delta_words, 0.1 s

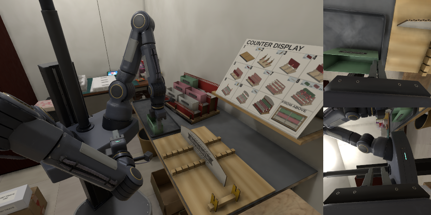R -191 394 509, -36 0 93, 0 100 0, 22. L -34 525 752, 0 100 0, 37 0 -93, 2. Base. Camera 585, -2 47 88, 100 4 0

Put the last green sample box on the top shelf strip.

R right 0 L right 3 up 17 close 2 B500500500
